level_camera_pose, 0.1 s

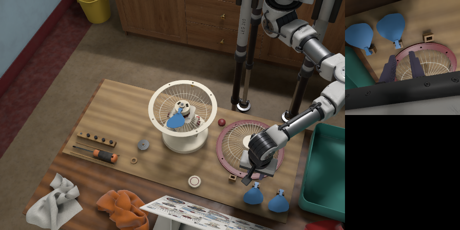R 188 1189 541, 2 100 6, -93 0 36, 28. Base. Camera 1297, -7 83 56, 100 8 0
R547797385502600506407500536028 B500500500

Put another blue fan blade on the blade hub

R549802384502600506406500535028
